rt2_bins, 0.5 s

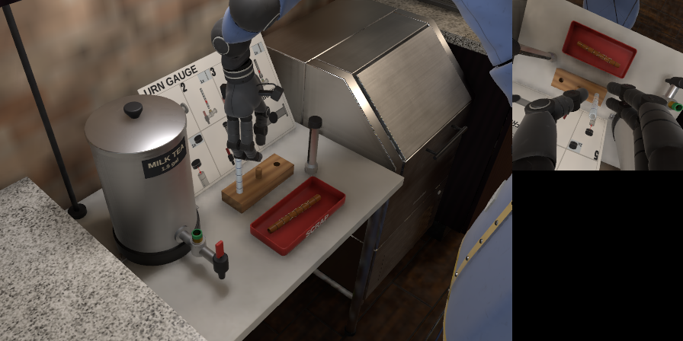R 649 -17 200, -15 -6 -99, -5 100 -6, 31, tips 0 -28 176, 15 25 178, -15 26 178. Camera 264 761 891, 33 -67 -66, -90 -44 -1

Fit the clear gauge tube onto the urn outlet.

0 160 119 138 150 102 66 203 128 128 128 128 128 128 128 128 128
